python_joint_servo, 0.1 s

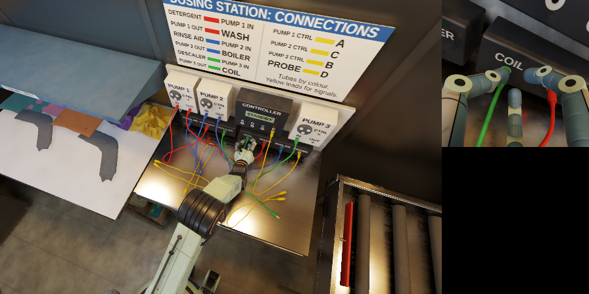R joints 8 41 99 160 42 -72, 730 -52 998, 95 9 -30, 6 -99 -10, 22, tips 0 -18 146, 17 10 146, -17 9 146. Torso joints 280. Base. Camera 199 -141 1909, 44 20 -88, 38 -93 -2
arm.servo_j([0.143, 0.716, 1.736, 2.793, 0.737, -1.253])
arm.gripper.move(0.022)
arm.move_thumb(0.000, -0.018, 0.146)
arm.move_index(0.017, 0.010, 0.146)
arm.move_middle(-0.017, 0.009, 0.146)
torso.move(0.280)
base.move(0.000, 0.000, 0.000)

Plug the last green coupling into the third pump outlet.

arm.servo_j([0.159, 0.593, 1.790, 2.703, 0.559, -1.075])
arm.gripper.move(0.025)
arm.move_thumb(0.000, -0.020, 0.146)
arm.move_index(0.017, 0.011, 0.146)
